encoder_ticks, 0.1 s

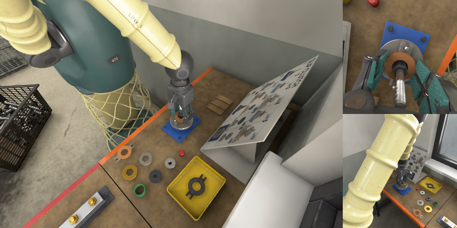R joints 142 1 32 117 -36 -35 -36, 601 22 82, 0 0 -100, -100 -3 0, 55. Torso joints 609. Base. Camera 874 -261 588, -47 40 -79, 71 70 -7
3664,2064,2408,3382,1638,1649,1640,55,609,0,0,2048

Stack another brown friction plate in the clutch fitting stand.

3663,2062,2406,3382,1637,1652,1641,49,609,0,0,2048
